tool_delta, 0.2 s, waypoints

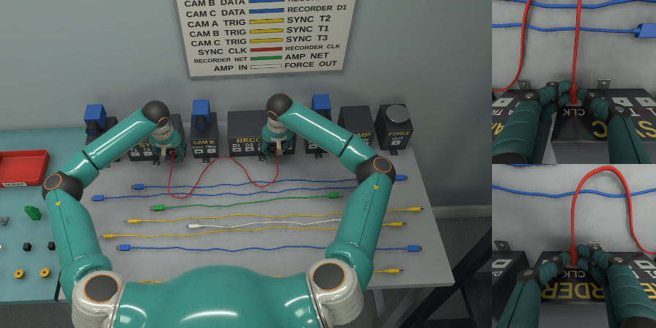R 59 1082 820, -2 99 14, -99 0 -10, 7, tips 0 -13 146, 12 11 146, -12 10 147. L -262 1083 806, 0 99 14, -100 0 3, 7, tips 0 12 145, 12 -12 147, -12 -12 147. Base. Camera 1913, -2 81 58, 100 3 0

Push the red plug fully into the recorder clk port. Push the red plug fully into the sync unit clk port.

R500499496500500500505t500497500i500503500m500503500 L504500493500500500505t500503500i500496500m500497500 B500500500
